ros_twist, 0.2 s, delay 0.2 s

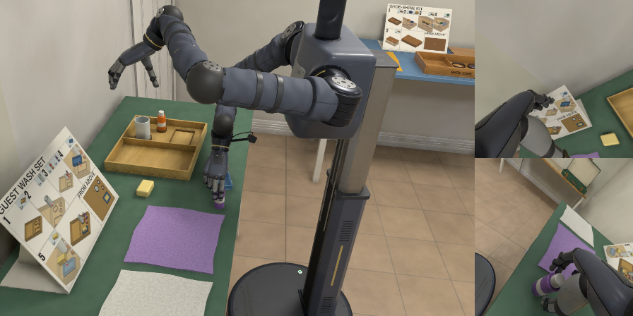R 326 9 65, 0 0 -100, 23 97 0, 48, tips 15 16 124, 24 78 125, 6 78 125, -10 41 66, -21 39 59. L 588 -33 431, 0 0 -100, -100 0 0, 96, tips 15 12 123, 21 -106 124, 4 -106 125, -13 -107 122, -28 -104 102. Base. Camera 432 1194 975, -11 -83 -54, -99 9 6

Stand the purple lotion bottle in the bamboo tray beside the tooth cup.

right_twist: {linear: {x: 0.000, y: 0.000, z: 0.000}, angular: {x: 0.00, y: 0.00, z: 0.00}}
right_gripper: {position: 0.032}
right_thumb: {thumb_x: 0.000, thumb_y: 0.017, thumb_z: 0.000}
right_index: {index_x: 0.000, index_y: -0.022, index_z: 0.000}
right_middle: {middle_x: 0.000, middle_y: -0.022, middle_z: 0.000}
right_ring: {ring_x: 0.000, ring_y: 0.000, ring_z: 0.000}
right_little: {little_x: 0.000, little_y: 0.000, little_z: 0.000}
left_twist: {linear: {x: 0.000, y: 0.000, z: 0.000}, angular: {x: 0.00, y: 0.00, z: 0.00}}
left_gripper: {position: 0.096}
left_thumb: {thumb_x: 0.000, thumb_y: 0.000, thumb_z: 0.000}
left_index: {index_x: 0.000, index_y: 0.000, index_z: 0.000}
left_middle: {middle_x: 0.000, middle_y: 0.000, middle_z: 0.000}
left_ring: {ring_x: 0.000, ring_y: 0.000, ring_z: 0.000}
left_little: {little_x: 0.000, little_y: 0.000, little_z: 0.000}
cmd_vel: {linear: {x: 0.000, y: 0.000}, angular: {z: 0.00}}
